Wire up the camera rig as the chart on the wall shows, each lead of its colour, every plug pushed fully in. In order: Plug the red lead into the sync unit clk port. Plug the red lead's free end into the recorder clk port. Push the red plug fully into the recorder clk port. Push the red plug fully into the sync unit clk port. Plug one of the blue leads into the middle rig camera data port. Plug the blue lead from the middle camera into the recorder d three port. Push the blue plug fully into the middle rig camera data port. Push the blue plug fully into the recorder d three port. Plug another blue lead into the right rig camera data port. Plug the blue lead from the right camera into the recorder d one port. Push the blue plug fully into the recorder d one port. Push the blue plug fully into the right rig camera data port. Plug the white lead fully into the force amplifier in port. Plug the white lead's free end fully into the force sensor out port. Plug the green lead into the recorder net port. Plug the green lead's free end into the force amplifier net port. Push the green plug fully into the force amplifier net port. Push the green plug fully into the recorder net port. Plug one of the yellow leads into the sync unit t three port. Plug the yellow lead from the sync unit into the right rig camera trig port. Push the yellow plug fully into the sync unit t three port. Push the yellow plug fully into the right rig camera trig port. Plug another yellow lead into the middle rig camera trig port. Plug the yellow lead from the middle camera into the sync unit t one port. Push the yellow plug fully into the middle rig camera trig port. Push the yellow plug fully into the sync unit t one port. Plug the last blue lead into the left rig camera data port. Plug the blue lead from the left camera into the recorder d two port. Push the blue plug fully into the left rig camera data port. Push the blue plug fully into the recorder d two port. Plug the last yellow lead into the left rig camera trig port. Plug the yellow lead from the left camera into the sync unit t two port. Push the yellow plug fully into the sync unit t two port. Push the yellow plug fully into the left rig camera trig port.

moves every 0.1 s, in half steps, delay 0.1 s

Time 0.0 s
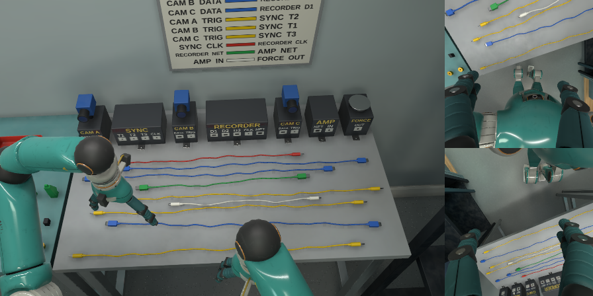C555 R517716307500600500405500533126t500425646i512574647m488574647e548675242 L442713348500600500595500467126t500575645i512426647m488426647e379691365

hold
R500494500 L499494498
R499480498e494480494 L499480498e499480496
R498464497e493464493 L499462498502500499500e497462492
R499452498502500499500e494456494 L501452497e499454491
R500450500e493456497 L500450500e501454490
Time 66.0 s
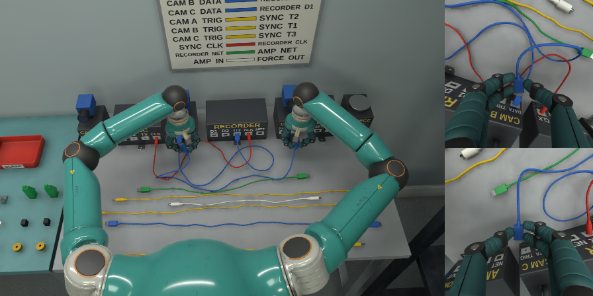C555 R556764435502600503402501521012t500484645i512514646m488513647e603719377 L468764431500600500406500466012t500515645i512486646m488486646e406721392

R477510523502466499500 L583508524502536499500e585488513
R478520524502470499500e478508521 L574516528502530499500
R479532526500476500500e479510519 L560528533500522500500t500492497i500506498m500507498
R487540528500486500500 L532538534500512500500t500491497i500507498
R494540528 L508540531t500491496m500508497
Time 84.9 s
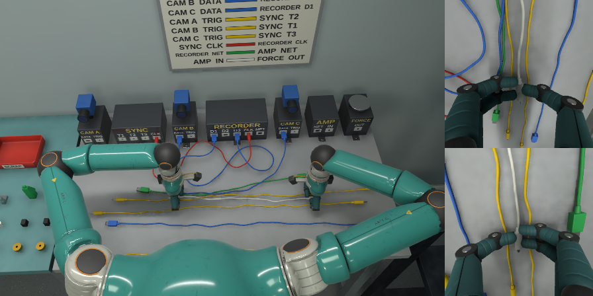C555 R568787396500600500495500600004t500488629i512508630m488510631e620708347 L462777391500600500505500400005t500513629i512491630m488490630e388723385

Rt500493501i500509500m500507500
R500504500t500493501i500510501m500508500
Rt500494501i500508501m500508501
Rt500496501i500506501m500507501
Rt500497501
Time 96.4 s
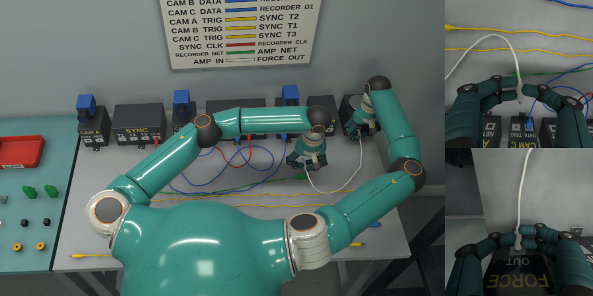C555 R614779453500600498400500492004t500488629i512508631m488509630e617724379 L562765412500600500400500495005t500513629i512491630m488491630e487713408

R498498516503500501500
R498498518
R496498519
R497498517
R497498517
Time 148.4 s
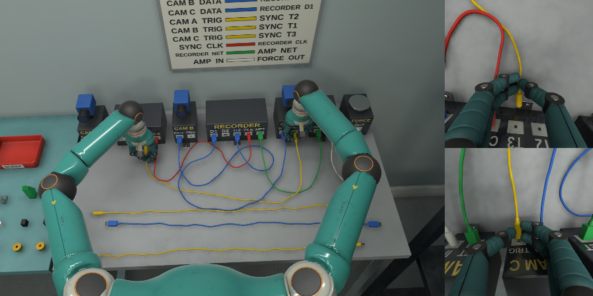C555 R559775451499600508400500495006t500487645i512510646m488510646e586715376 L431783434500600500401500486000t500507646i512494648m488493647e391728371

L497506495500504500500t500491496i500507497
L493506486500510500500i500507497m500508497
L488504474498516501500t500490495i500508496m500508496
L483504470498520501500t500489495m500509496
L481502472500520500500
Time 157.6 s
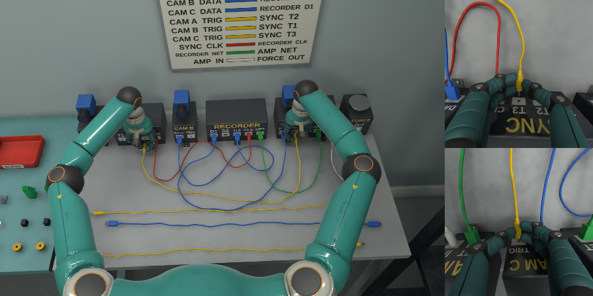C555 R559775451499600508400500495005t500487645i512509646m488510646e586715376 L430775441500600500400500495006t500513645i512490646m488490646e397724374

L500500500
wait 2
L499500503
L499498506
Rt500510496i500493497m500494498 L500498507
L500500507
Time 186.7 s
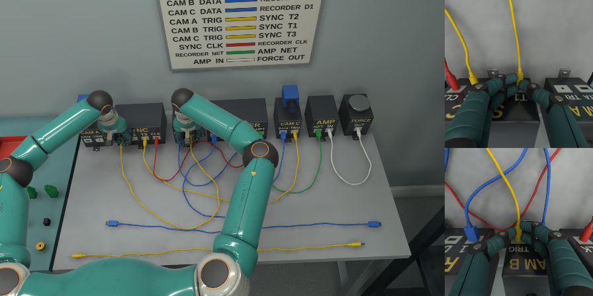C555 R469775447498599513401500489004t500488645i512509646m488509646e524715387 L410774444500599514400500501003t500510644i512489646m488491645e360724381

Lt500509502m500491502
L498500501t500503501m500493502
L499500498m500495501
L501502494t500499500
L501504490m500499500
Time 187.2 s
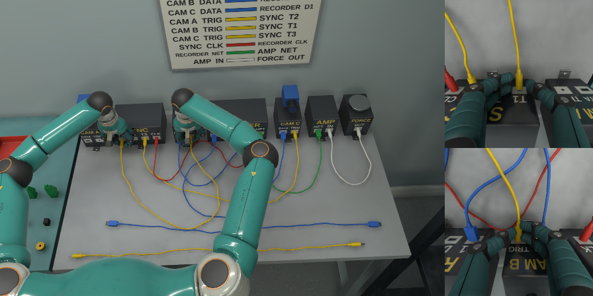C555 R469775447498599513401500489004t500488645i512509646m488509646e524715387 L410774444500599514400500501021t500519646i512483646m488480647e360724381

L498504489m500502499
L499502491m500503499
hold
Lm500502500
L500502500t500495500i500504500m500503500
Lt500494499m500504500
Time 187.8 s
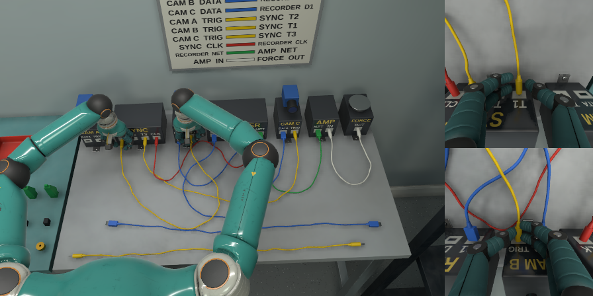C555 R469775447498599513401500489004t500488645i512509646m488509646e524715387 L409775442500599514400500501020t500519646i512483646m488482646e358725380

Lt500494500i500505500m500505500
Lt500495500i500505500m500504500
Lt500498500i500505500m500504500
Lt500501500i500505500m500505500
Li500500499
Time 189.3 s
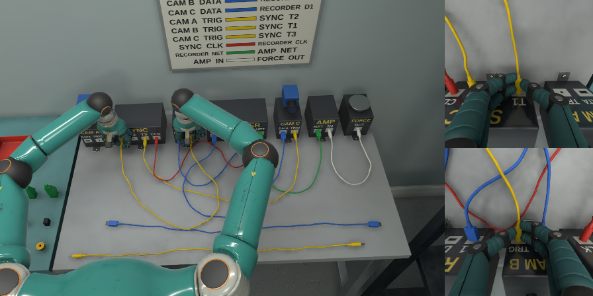C555 R469775447498599514401500489004t500488645i512509646m488509646e524715387 L409775443500599513400500501003t500510645i512490647m488490646e360724381

L499498517
L499498520
R501502502 Lt500482491m500513494
Lt500486493i500513494m500509496
L499502517t500490496i500509496m500506498
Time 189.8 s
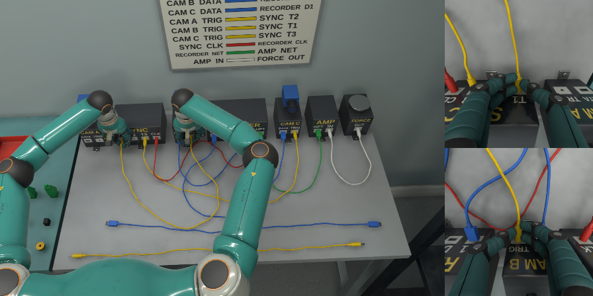C555 R469775447498599514401500489004t500488645i512509646m488509646e524715387 L409774444500599512400500501002t500509645i512490647m488491645e361724381

Lt500494498i500506498m500502500
Lt500496499i500505499m500501500
hold
Li500506498
hold
L500504512
L501504504
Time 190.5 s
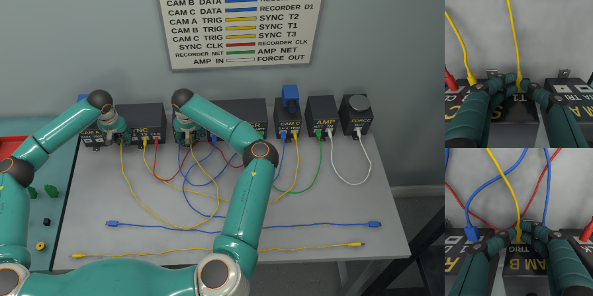C555 R469775447498599514401500489004t500488645i512509646m488509646e524715387 L409774445500599513400500501004t500510645i512489647m488491645e361724381

R501502504t500519491i500486494 L501504497t500496499i500504499
R502502503t500513494i500491496m500489495 L501504494t500499500i500501500
R502500503t500502498i500501499m500500498 L500504493t500501500i500499500m500499500
R503496501t500494501i500508501m500508500 L502502492t500502500i500498500m500498500
R502490499t500492501i500509501m500508500 L502494492t500503500i500496500m500496500
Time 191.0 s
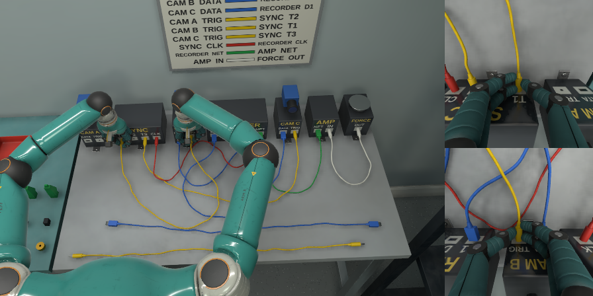C555 R469775447498599513401500488006t500488644i512511646m488511646e524715387 L409774444500599514400500501005t500512646i512488647m488491646e359724381

R500474493t500492502i500508501m500508501 L501482490t500504500i500495500m500495500
R502458482t500495500i500505500 L500468486t500504500i500497500
R523452466500508500500t500495500i500505500m500505500 L500458474500494500500t500509500i500492500m500491501
R547456455498516501500 L499456465497486499500m500492501
R572472450498524501500 L502470456497478499500
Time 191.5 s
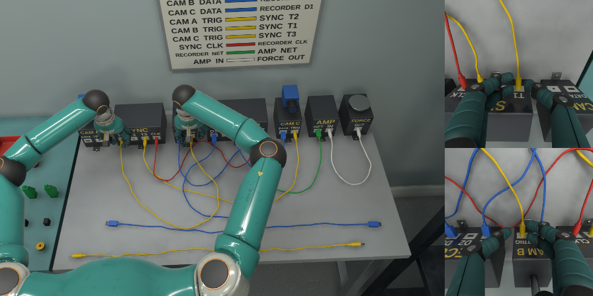C555 R473766442499599514400500493026t500478645i512521647m488521647e528711385 L409767439500599514400500498020t500519646i512481647m488483646e357722380

R588488452496530501500e580482455 L504486455497472499500i500498499
R598496452496532501500 L503496457497470499500
R596498454496532501500 L500500460497470499500m500499500
R596502454496532501500 L499502458496470498500
R596500456496532501500 L500496457496470498500
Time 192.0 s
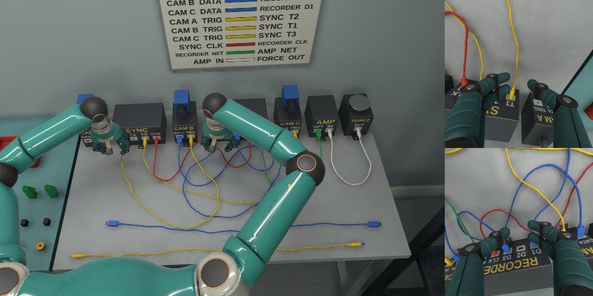C555 R498763429502599511402499521029t500476646i512522647m488522646e550707373 L410764427497599512404501472028t500523646i512478646m488478646e352721378

R596500454496532501500 L501498454496470501500e487494494
R599500450496532501500 L503500453497470499500e484484494
R597500448497532502500e554482422 L503500453496468498500e483480492
R594502450498532501500 L501500451496468498500e486486493
R595500455498532501500 L501500451496470498500
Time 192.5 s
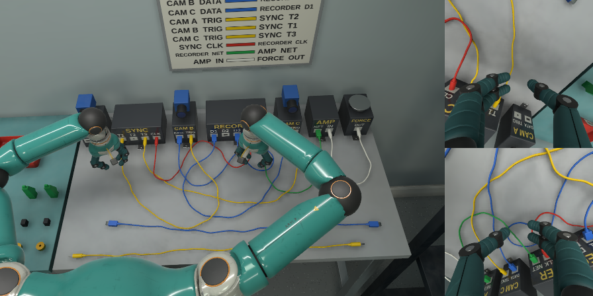C555 R524763416503600508413499549029t500476646i512522647m488522646e567704354 L410763414496600508416501445028t500523646i512478646m488478646e348718376

R596502456496532501500 L500502452496470498500
R596498461497532502500 L500498457497470499500
R596500461497532502500 L500500457497470499500
R596502456498532501500 L502500456498470497500
R595502452498532501500 L502502456498468497500
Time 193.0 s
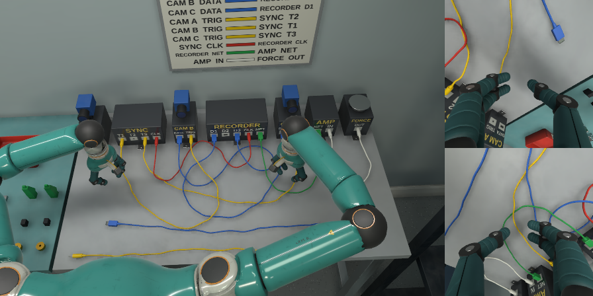C555 R551763404503600505432499573029t500476646i512523647m488522646e575700334 L411763401496600505435501424028t500523646i512478646m488478646e344718374

R595502452498532501500 L502502456496468498500
R595504452497532502500 L503502457496470498500
R600504451498532501500 L503502457499470498500
R601504453498532501500e502494456 L500500457499470498500
R599504454499532503500e502498463 L500500457498470497500
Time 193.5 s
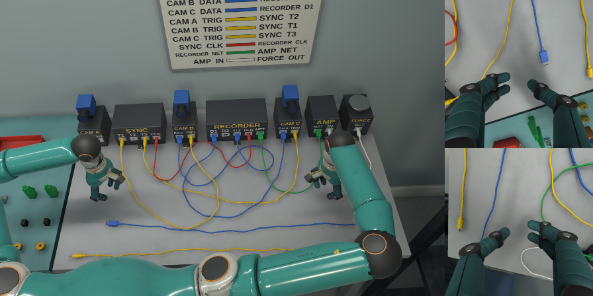C555 R578764391503600502457499590029t500476646i512523647m488522646e577696317 L411764389497600502460501408028t500523646i512478646m488478646e342719372

R594502457499532503500e500498471 L502502456498470497500
R593502456498532501500 L502504456498470497500
R592504454498532501500 L500506460498470497500
R582512458498528501500 L499516465499474498500
R569522467498522501500 L500526471497480499500
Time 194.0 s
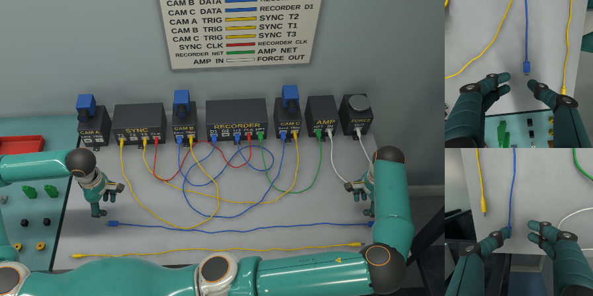C555 R603765379500600501486499599029t500476646i512523647m488522646e577695309 L412765378500600501487501401028t500523646i512478646m488478646e339719371

R543530479500514500500 L501530483497488499500
R518532491 L501528494
R503520498499502498500 L501518497
hold
R500500500500500500500 L500500500
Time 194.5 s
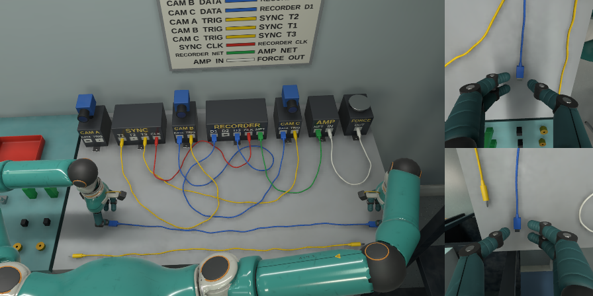C555 R611771375500600500495500600029t500476646i512523647m488522646e578695310 L412771374500600499494499400028t500523646i512478646m488478646e338722370

hold
hold
hold
R502516499500502500500 L502514499502498499500e499502498
R505532497500504500500 L503530498e502510499
R507540496500506500500 L505540497500498500500
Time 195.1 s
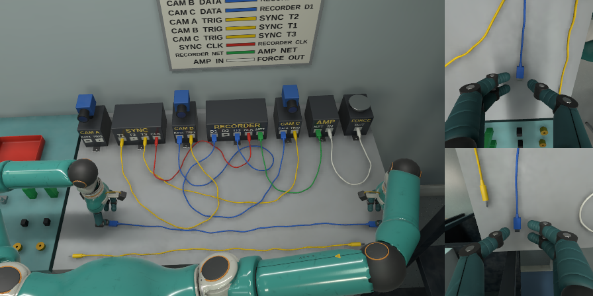C555 R611773375500600500495500600029t500476646i512523647m488522646e578695311 L412772374500600500495500400028t500523646i512478646m488478646e338722370

R505540497500506500500 L507544496500498500500
R504532499500504500500 L502534496
R504522499 L501524497
R503516498 L500518500
R502514499 L500514500
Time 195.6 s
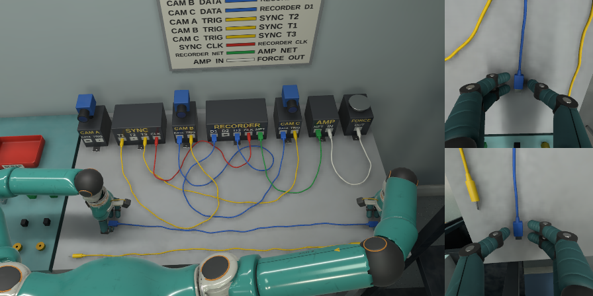C555 R613782374500600500499500600029t500476646i512523647m488522646e578697314 L413782373500600500496500400028t500523646i512478646m488478646e338728370

L500508500
R500504500
Rt500504500i500496500m500496500 Lt500496500i500504500m500504500
Rt500505500i500495500m500495500 Lt500495500
Li500504500m500505500
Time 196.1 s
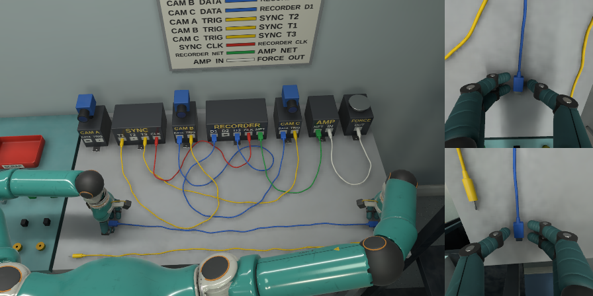C555 R613783374500600500500500600026t500478646i512521647m488521646e578697314 L413783373500600500496500400026t500522646i512479646m488479646e338729370

Rt500505500i500495500m500495500 Lt500495500i500504500m500505500
Rt500505500i500495500m500495500 Lt500495500i500504500m500505500
Rt500505500i500495500m500495500 Lt500495500i500504500m500505500
Rt500505500i500495500m500495500 Lt500495500i500504500m500505500
Rt500502499i500499499m500499499 Lt500499500i500505500m500501500
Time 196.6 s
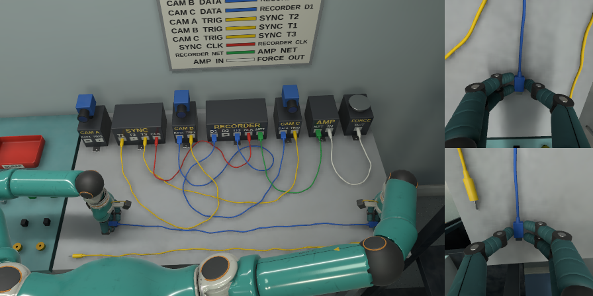C555 R613783374500600500500500600015t500483646i512515647m488515647e578697314 L413783373500600500496500400015t500517646i512485646m488486647e338729370

Rt500506497i500496498m500496498 Lt500497499i500501500m500501500
R499506503t500510496i500493497m500494497 Lt500493497i500503498m500504498
R499502503t500511495i500492497m500492497 L499504503t500488495i500505497m500507497
R498490501t500510496 L501492502t500488495i500507497m500508497
R497476502 L501478502t500489496
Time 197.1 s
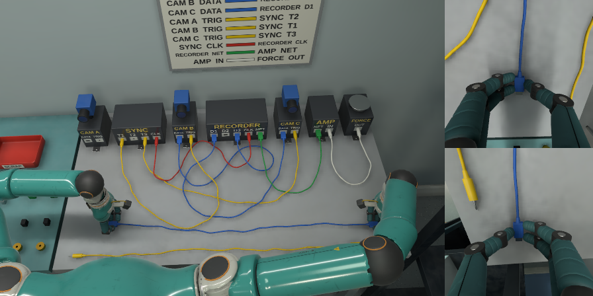C555 R613783374500600500499500600012t500485645i512514646m488514646e578697314 L413783373500600500496500400013t500516645i512486646m488487646e338729370

R494462502 L503462498
R493456500 L507454496
R491464501 L508460497
R494474502 L506472501
R497486502 L504486502
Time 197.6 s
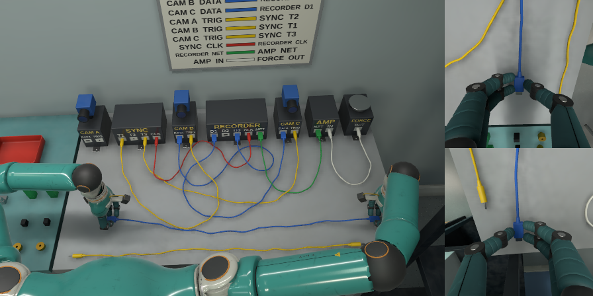C555 R611774374500600500499500600012t500485645i512514646m488514646e578695311 L414773373500600500496500400012t500516645i512486646m488487646e340724371

hold
hold
hold
R503516498500502500500
R506532494
R506540494e503512505
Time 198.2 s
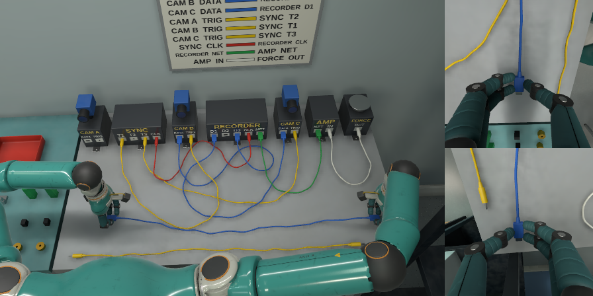C555 R611774374500600500500500600012t500485645i512514646m488514646e578695311 L415772373500600500496500400012t500516645i512486646m488487646e340723372

R505538497
R502530499
R501522497t500507498i500494498m500494498
R499512498t500502499i500498499m500498499
R500504500t500499500i500501500m500501500
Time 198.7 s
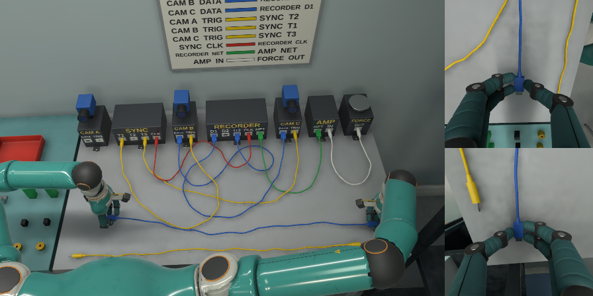C555 R612783374500600500500500600012t500484645i512514646m488514646e578697313 L415772373500600500496500400012t500516645i512486646m488487646e340723372

Rt500498500i500502500m500502500
Rt500497500i500503500m500503500
Rt500497500i500503500m500503500
hold
Ri500502500
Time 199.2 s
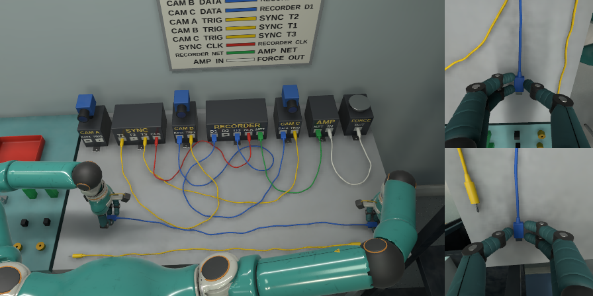C555 R612783374500600500500500600020t500481645i512518646m488517646e578697313 L415772373500600500496500400012t500516645i512486646m488487646e340723372

Rm500501500
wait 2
R497502499500502500500
R494502499
R494502499
R496502501t500503500i500497500m500497500
R496504501t500504500i500496500m500496500
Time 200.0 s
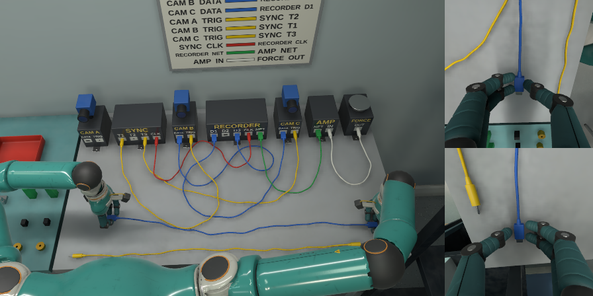C555 R611783373500600500501500600021t500480645i512519646m488518646e578697312 L415772373500600500496500400012t500516645i512486646m488487646e340723372

R498506501
Rt500504501i500496501m500496501 Lt500491497i500508497m500509496
Rt500499500i500496500m500496500
R500506500t500499500i500499500m500501500
Rt500504499i500498499m500498499
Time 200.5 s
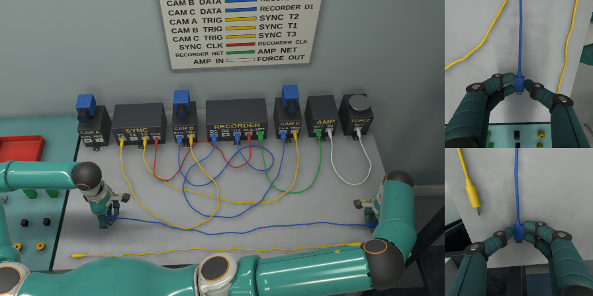C555 R611783373500600500501500600015t500483646i512515647m488515647e578697312 L415772373500600500496500400012t500516645i512486646m488487646e340723372

Rt500509497i500496498m500496498
Rt500512496i500493497m500492497
hold
R500504500i500493498
R500494500
